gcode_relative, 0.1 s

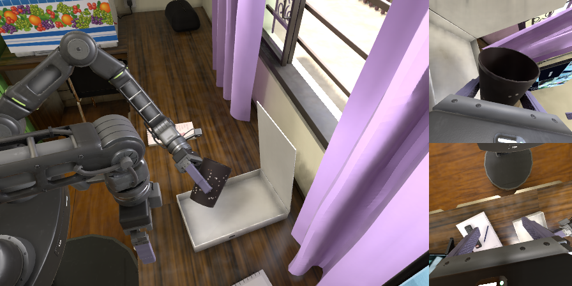R 434 -199 1067, 0 0 -100, 0 100 0, 110. L 616 -15 899, 44 -86 -26, -43 -45 78, 87. Camera 505 -502 1623, 16 67 -72, 97 -23 1

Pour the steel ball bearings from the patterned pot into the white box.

T2 G91 G1 X7.5 Y-15.8 Z-0.7 A-2.3 B3.0 C1.4 S77.4
